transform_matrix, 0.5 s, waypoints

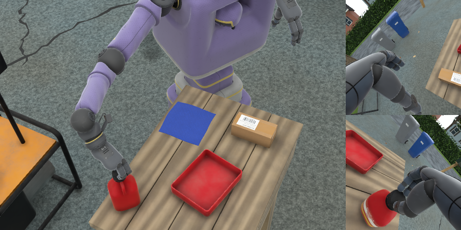R 513 -684 983, 1 0 -100, 97 23 1, 22, tips 17 18 105, 26 56 105, 7 56 105. L 481 -32 1192, 0 0 -100, -100 0 0, 83, tips 17 11 104, 26 -92 107, 7 -92 107. Camera 1289 -881 2112, -58 30 -75, 52 85 -6
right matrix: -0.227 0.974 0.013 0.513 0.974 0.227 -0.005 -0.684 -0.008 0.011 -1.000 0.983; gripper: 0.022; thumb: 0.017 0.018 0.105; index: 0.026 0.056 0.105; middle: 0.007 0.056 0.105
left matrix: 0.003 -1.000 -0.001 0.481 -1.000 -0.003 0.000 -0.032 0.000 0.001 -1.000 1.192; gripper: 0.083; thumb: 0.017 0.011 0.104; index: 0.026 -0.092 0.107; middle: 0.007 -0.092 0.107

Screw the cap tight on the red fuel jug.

right matrix: -0.079 0.997 -0.002 0.512 0.997 0.079 -0.004 -0.684 -0.004 -0.002 -1.000 0.964; gripper: 0.007; thumb: 0.018 0.041 0.098; index: 0.026 0.040 0.099; middle: 0.007 0.048 0.104
left matrix: 0.002 -1.000 -0.001 0.481 -1.000 -0.002 0.001 -0.032 -0.001 0.001 -1.000 1.192
